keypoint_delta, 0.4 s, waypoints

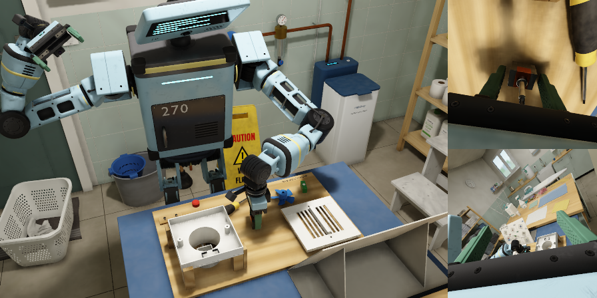R -454 404 1030, 64 7 -76, -70 44 -56, 110. L 70 947 917, 1 100 1, -17 -1 99, 55. Base. Camera 988, -2 59 81, 100 3 0

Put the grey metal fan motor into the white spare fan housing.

R500500500 L500503500509500446491500555 B500500500
